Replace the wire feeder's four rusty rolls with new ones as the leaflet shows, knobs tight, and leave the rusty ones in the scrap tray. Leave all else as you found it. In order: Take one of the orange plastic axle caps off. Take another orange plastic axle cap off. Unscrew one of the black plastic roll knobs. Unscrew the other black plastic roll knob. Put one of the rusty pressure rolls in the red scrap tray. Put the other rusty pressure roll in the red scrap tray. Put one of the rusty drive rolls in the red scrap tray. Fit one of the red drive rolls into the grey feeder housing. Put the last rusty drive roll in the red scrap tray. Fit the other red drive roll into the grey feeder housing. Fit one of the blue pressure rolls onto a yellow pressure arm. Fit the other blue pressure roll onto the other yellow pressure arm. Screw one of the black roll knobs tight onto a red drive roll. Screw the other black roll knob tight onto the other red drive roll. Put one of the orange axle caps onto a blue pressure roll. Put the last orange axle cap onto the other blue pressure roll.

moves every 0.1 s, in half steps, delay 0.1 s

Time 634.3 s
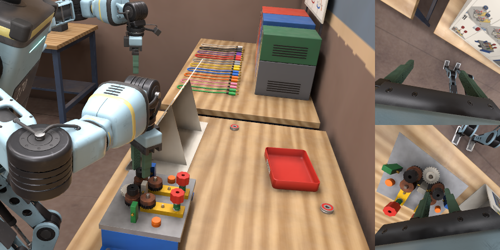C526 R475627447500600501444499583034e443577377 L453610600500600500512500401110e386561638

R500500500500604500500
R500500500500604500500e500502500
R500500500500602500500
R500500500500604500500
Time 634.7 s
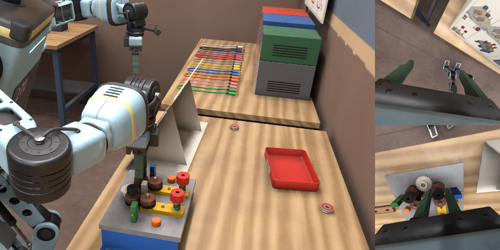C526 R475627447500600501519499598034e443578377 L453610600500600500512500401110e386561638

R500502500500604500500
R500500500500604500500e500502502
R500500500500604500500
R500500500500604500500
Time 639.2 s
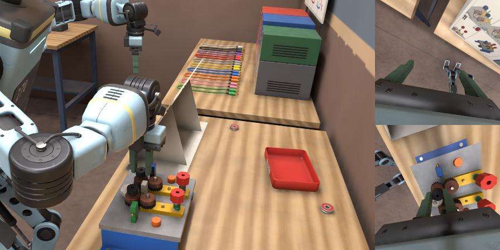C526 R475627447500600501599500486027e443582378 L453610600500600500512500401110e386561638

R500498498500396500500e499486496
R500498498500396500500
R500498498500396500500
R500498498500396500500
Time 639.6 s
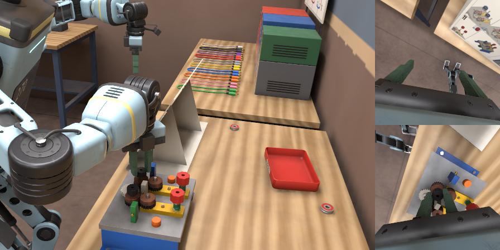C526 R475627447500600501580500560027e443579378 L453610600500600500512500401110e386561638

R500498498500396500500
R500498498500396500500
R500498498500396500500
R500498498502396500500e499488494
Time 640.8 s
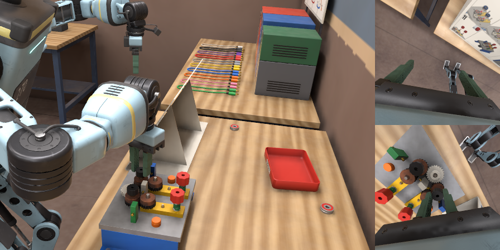C526 R475627447500600501416499553027e443577377 L453610600500600500512500401110e386561638

R500498500500500500510
R500498500500500500507
hold
hold
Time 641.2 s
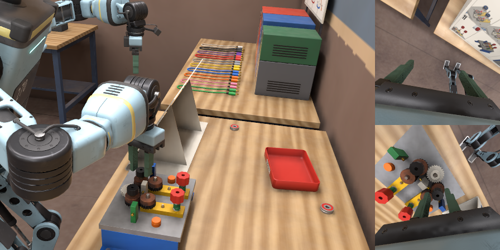C526 R475627447500600501415500553034e443577377 L453610600500600500512500401110e386561638

R500502500500524500500
R500500500500566500500e500498500
R500500500500594500500
R500500500500602500500
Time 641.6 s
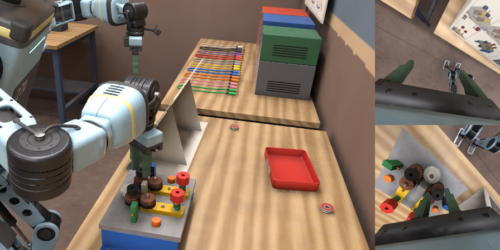C526 R475627447500600501437499577034e443577377 L453610600500600500512500401110e386561638

R500502500500604502500
R500500500500604500500
R500500500500604500500e500500500
R500500502500602500500
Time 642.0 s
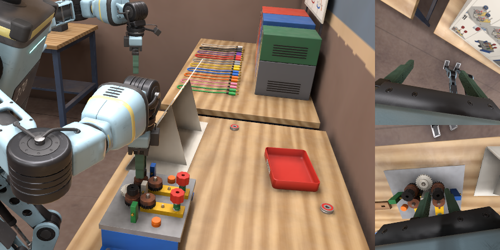C526 R475627447500600501510499599034e443579377 L453610600500600500512500401110e386561638

R500498500500602500500
R500500500500604500500
R500500500500604500500
R500500500500604502500e500502502
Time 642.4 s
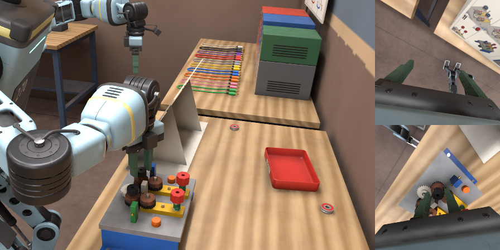C526 R475627447500600501577499564034e442580377 L453610600500600500512500401110e386561638

R500500500500604502500
R500500500500604500500
R500502500500604500500
R500500500500604500500
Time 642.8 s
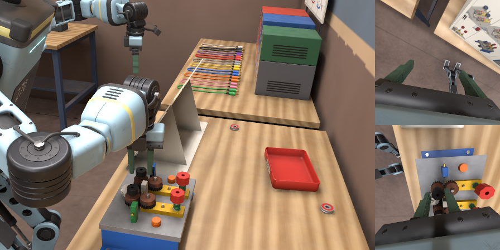C526 R475627447500600501600500491034e442581377 L453610600500600500512500401110e386561638

R500500502500604502500e502502502
R500500502500604502500
R500498500500604500500
R500500500500604500500
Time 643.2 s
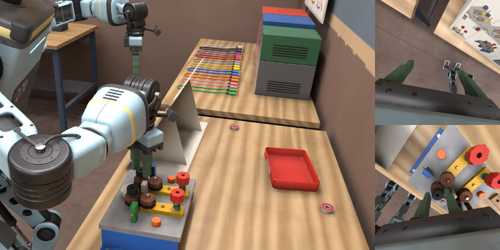C526 R475627447500600501564501423034e442582378 L453610600500600500512500401110e386561638

R500500500500604500500
R500500500500604502500e500504502
R500500500500604502500
R500500500500604500500
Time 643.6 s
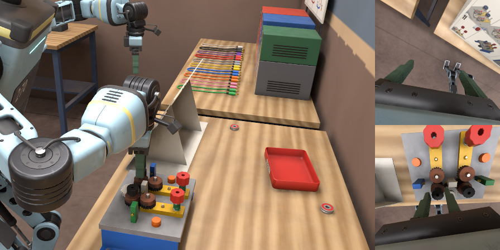C526 R475627447500600501490501400034e442584378 L453610600500600500512500401110e386561638

R500500500500602500500
R500500500500604500500
R500500500500604500500e498504502
R500500500500604500500
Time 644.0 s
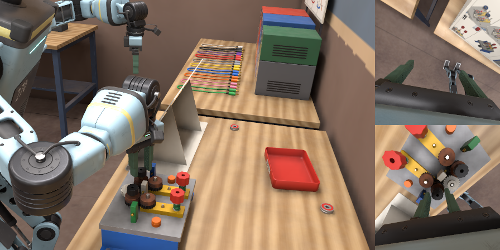C526 R475627447500600501423501436034e442586379 L453610600500600500512500401110e386561638

R500500500500580502500
R500502500500538502500
R500500500
hold
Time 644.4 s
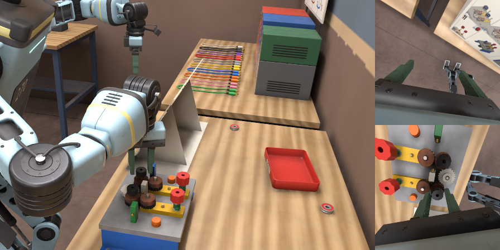C526 R475627447500600501403500477034e442587379 L453610600500600500512500401110e386561638

R500500500500500500500
hold
hold
R500500500500500500466
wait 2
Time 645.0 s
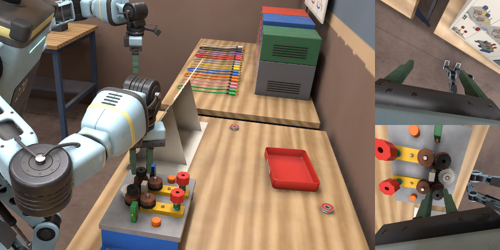C526 R475627447500600501403500477026e442587379 L453610600500600500512500401110e386561638

hold
R500500500500476498500
R500500500500434498500
R500500500500406498500
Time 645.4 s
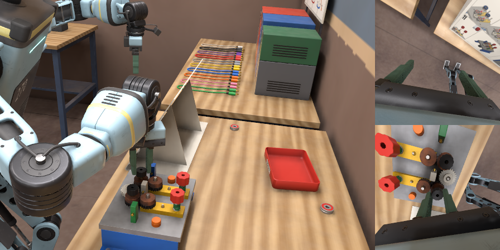C526 R475627447500600501407500464026e442587379 L453610600500600500512500401110e386561638

R500500500500398498500e501486496
R500500498500396498500
R500500498500396498500
R500500498500396500500
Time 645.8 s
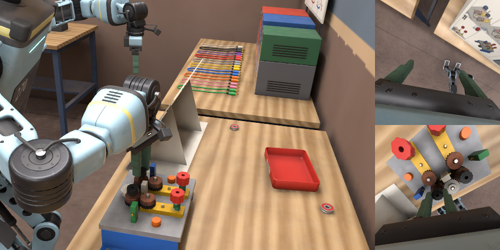C526 R475627447500600501458501409026e442585379 L453610600500600500512500401110e386561638

R500500498500396500500
R500500498500396500500
R500500498500396500500e501488496
R500500498500396500500
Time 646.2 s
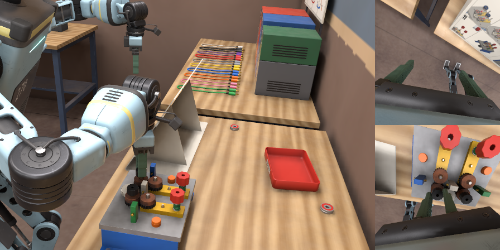C526 R475627447500600501534501406026e442584378 L453610600500600500512500401110e386561638

R500500498500396500500
R500500498500396500500
R500500498500396500500
R502500498500398500500e501488496
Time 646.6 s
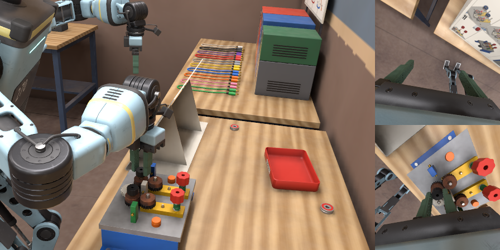C526 R475627447500600501591500458026e442582378 L453610600500600500512500401110e386561638

R502500498500398500500
R502500498500396500500
R502500498500396500500
R502500498500398500500
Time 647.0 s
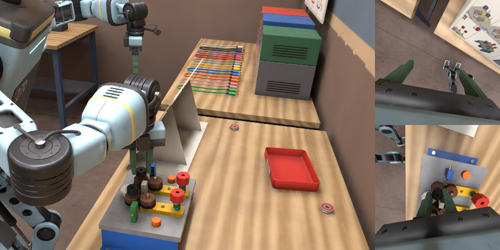C526 R475627447500600501594499534026e443580377 L453610600500600500512500401110e386561638

R502500498500396500500
R502500498500396500500e500488498
R502500498500396498500
R502498498500396498500
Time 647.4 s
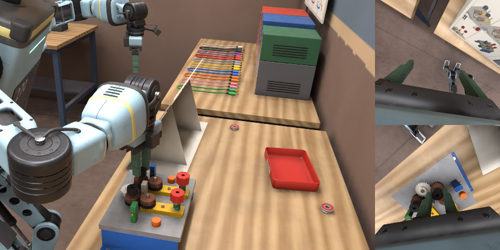C526 R475627447500600501543499590026e443579377 L453610600500600500512500401110e386561638

R502498500500396500500
R502498500498396500500
R502498500498396498500
R500498500500396498500
